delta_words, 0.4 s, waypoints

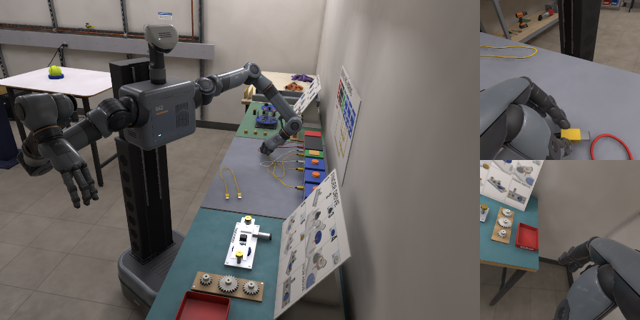R -399 473 711, 0 100 0, 78 0 -63, 96, tips 17 -13 122, 29 106 123, 6 107 125, -18 107 121. L 166 761 1568, -23 86 45, 77 -12 62, 1, tips 15 -33 123, 24 -58 124, 6 -44 67, -13 -40 59. Base. Camera 789, 2 46 89, 100 -4 0

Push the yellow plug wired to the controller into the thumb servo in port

R right 0 L right 7 up 43 near 56 cw 10 close 1t504489497i499512496m500500497r500499499 B500500500
